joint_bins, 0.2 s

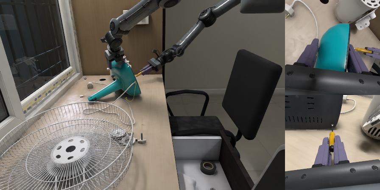R joints 59 -1 -126 42 22 2 -102, 620 137 71, 52 75 -40, 85 -48 20, 12. L joints 78 43 -111 56 -23 27 -86, 692 327 166, 43 -49 -76, -48 -84 26, 60. Torso joints 486. Base. Camera -49 1216 461, 49 -78 -40, -85 -52 -3

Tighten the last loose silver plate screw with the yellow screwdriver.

127 126 129 124 127 130 129 0 128 128 128 128 128 128 128 65 128 128 128 128
